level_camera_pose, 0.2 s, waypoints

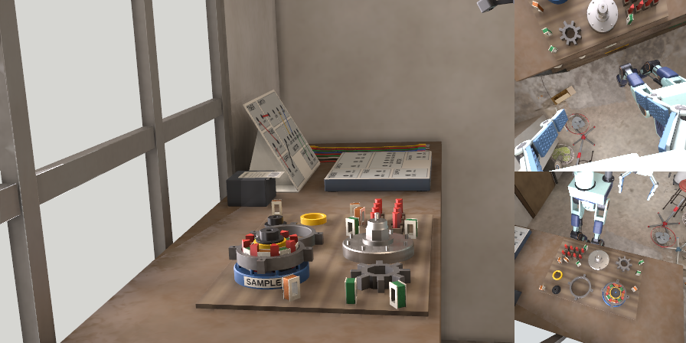R 466 167 1285, 0 100 0, 32 0 95, 138. Base. Camera 495, -1 20 98, 100 6 0
R617542571500600500532500595138 B500500500

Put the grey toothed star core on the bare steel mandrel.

B531529522
